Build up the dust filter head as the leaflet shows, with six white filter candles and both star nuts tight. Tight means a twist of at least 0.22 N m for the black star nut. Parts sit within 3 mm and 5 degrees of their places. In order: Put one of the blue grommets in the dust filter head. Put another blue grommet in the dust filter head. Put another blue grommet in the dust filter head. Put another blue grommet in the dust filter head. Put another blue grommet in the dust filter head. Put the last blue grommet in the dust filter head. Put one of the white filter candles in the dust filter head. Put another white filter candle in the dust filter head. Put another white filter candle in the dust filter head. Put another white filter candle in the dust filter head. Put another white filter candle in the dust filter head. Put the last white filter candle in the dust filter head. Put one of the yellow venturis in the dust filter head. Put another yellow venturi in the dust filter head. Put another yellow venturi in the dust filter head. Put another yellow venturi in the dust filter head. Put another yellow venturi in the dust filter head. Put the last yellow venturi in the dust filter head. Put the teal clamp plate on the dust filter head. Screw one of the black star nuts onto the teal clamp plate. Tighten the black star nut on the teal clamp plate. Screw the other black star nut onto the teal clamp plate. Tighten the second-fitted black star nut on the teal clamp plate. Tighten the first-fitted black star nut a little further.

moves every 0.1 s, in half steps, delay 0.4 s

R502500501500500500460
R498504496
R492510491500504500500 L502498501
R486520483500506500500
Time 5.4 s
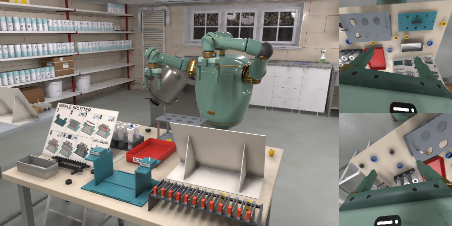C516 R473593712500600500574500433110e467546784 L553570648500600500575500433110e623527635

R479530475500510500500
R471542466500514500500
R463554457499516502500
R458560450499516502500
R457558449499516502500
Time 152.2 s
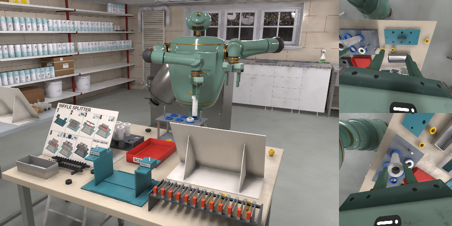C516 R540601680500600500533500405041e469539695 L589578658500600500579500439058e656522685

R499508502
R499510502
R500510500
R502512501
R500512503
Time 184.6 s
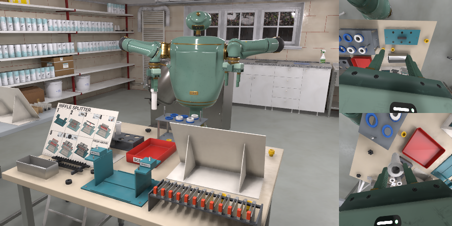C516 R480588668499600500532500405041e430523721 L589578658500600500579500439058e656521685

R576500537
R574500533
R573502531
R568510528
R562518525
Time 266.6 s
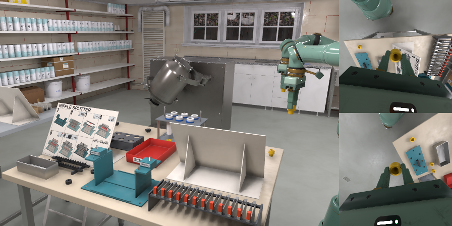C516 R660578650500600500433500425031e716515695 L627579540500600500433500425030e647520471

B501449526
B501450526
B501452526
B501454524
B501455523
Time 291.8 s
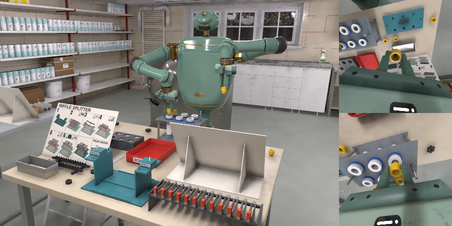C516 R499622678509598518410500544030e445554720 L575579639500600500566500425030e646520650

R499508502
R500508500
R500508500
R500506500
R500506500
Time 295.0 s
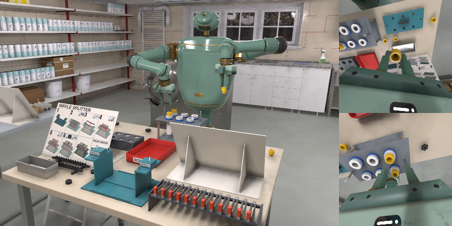C516 R494611681509598517410500543046e441549723 L575579639500600500566500425030e646520650

R429500555496488502500
R427500557497490500500
R427498557497490500500
R427498557496488502500
R430500556497488503500
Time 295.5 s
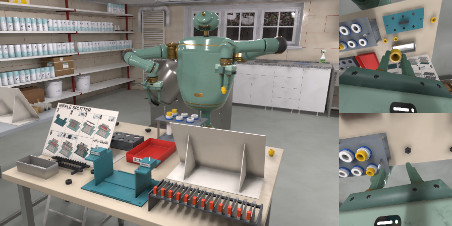C516 R474611697506599514406501533056e430544745 L575579639500600500566500425030e646520651

R430500556497490503500
R429500555496490502500
R430500554496488502500
R433500553496488502500
R429502555497490500500
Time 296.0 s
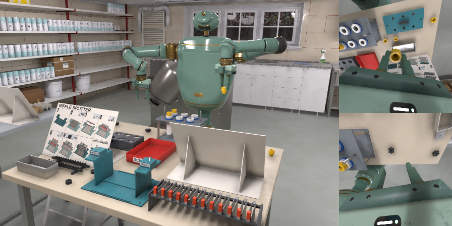C516 R454610712504599511403502523056e426541770 L575579639500600500566500425030e646520651

R426502555497490500500
R429502555496490502500
R430506556496488502500
R433514556496488502500
R434524552496490502500e518500535
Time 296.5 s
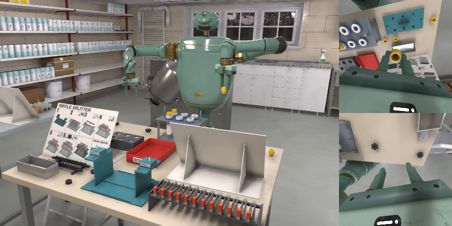C516 R434611727503600507401502512056e429539792 L575579639500600500566500425030e646520651

R439538548496490502500e512506523 Le498502499
R444552542496488502500
R455566533495488503500
R466578526497490503500
R478582518
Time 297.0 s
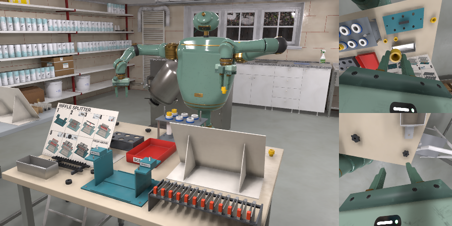C516 R415615742502600503400502501056e435537806 L575579639500600500566500425030e646521651

R487582510
R493578505499500502500
R497568500
R501554498
R501542498
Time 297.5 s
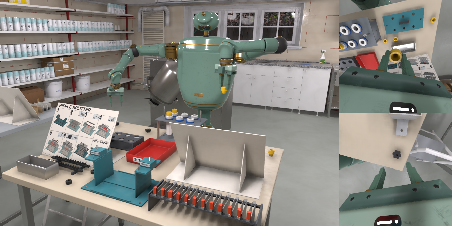C516 R405636750501600501400501493056e434539803 L575579639500600500566500425030e647521650

R501530498
R503520500
R503510500
hold
hold
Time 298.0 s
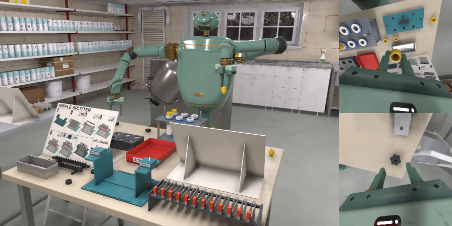C516 R404652750500600500400500493056e430543792 L575579639500600500566500425030e646521650

hold
L492502506
L481506510500502500500
L468508517500504500500
L454510527500504500500
L441514534500506500500
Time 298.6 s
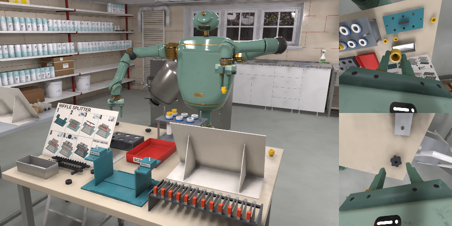C516 R404654750500600500400500493056e429544790 L575579639500600500566500425030e646521650

L430518538500508500500
L426520540500508503500
L423520540500508503500
L424520541499508502500
L423520543499508502500
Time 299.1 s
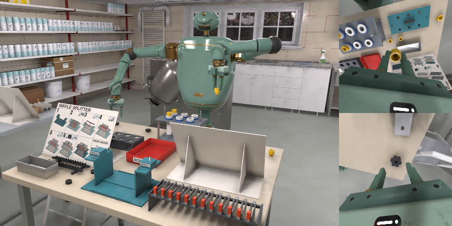C516 R404654750500600500400500493056e429544790 L564582645501600500563500422030e636520647

L422520542502506501500
L423520540502506501500
L424520541499508502500
L427520541499508502500
L433534538500508503500
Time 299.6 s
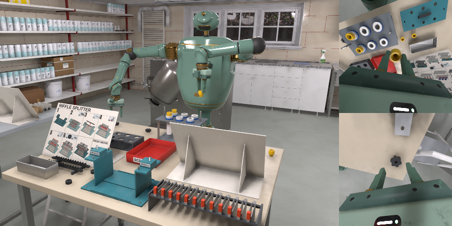C516 R404654750500600500400500493056e429544790 L545587655500600500557499418030e613521644

L442552533500508503500
L459564521
L476570514499502502500
L488568508499502502500
L496560502
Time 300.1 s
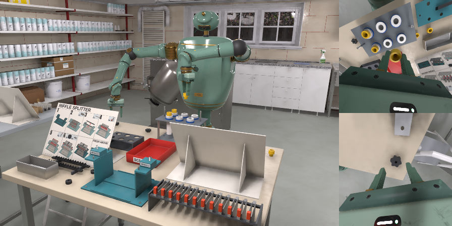C516 R404654750500600500400500493056e429544790 L522595668500600500551500414030e590525647

L500550500
L502540501
L502526501
L502516501
hold
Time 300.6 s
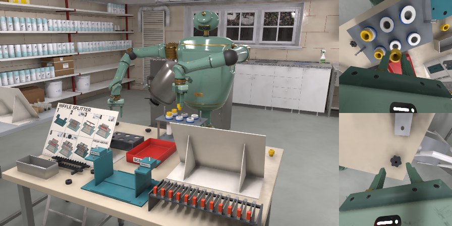C516 R404654750500600500400500493056e429544790 L515611671500600500548500413030e581538650

hold
L501500498
hold
hold
hold
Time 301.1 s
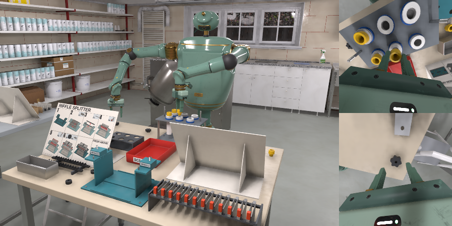C516 R404654750500600500400500493056e429544790 L515620672500600500548500413030e581543650

L500500500
L500504500
L499506502
L499508502
L500508500
L501506498
L501506498
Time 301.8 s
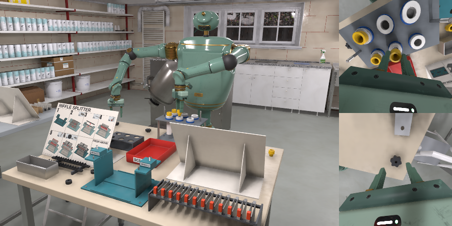C516 R404654750500600500400500493056e429544790 L515621671500600500549500413030e581543650

L501508498
L500508500
L500506500
L502506501
L502508501
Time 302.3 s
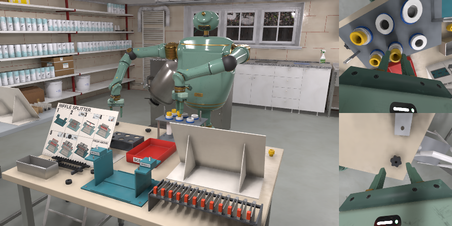C516 R404654750500600500400500493056e429544790 L515623671500600500549500413030e581545650

L502508501
L502506501
L502506501
L500506500
L500504500
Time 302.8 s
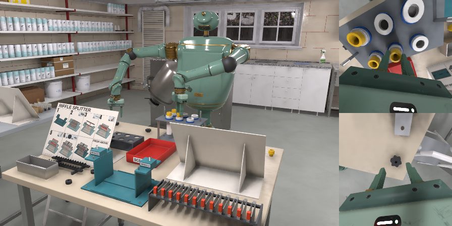C516 R404654750500600500400500493056e429544790 L515625671500600500548500413030e581546651

hold
hold
L500500500
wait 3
L500500500500500500516
hold
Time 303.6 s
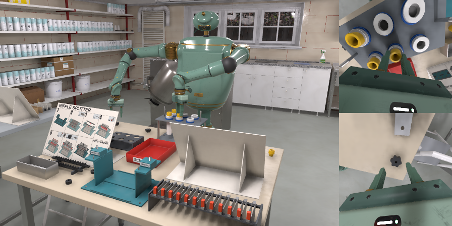C516 R404654750500600500400500493056e429544790 L515626671500600500548500413030e580547651

hold
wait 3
L502492501
L500484500
L500470500
L501456498
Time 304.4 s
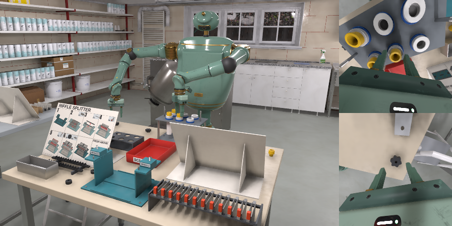C516 R404654750500600500400500493056e429544790 L515626671500600500548500413046e580547651

L504444495502508501500
L510438490500516503500
L528450479499524504500
L544468466501530506500
L553484458502532507500
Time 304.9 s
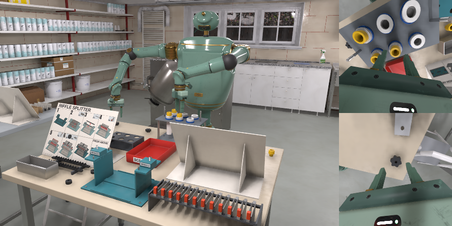C516 R404654750500600500400500493056e429544790 L515620671500600500549500413046e581543650

L557496453502534507505
L555500455501534506500
L553500455501534506500
L554500456501534506497
L555500455501532506500
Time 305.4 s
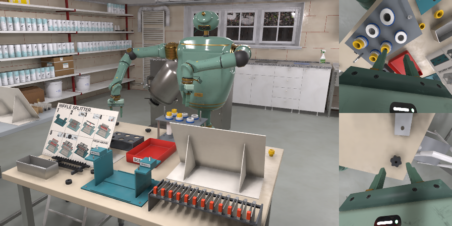C516 R404654750500600500400500493056e429544790 L525609663494600501523503403046e595538645

L555500455501532506500
L554498456499534507500
L554500456499534507500
L555506455502534507500
L551516457502534507500
